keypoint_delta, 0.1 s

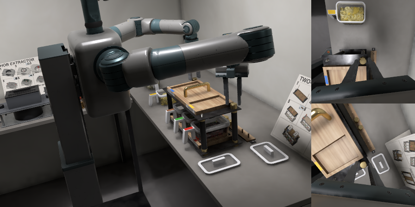R 256 606 1349, 0 100 0, 94 0 -34, 39. L 130 605 1727, -1 100 0, 90 1 44, 39. Base. Camera 820, -5 39 92, 99 12 0

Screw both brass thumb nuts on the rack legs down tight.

R500500500496500487503500514 L500500501493501511508501487 B500500500
